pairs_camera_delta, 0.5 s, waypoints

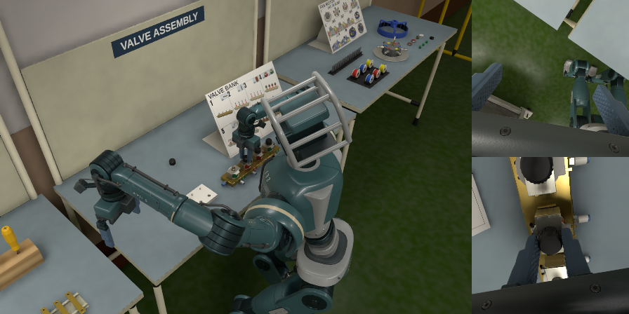R 42 1 1741, 1 75 66, 79 40 -47, 27. L -294 179 1087, 0 75 66, 38 -61 69, 110. Base. Camera 2039, 0 -75 -66

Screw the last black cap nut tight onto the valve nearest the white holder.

R: position x=+0 y=-9 z=-8 rotation rx=+0.0 ry=+0.1 rz=+0.3 grip=+11 | L: position x=+0 y=+0 z=+0 | base forward=+0 left=+0 turn_left=+0.0
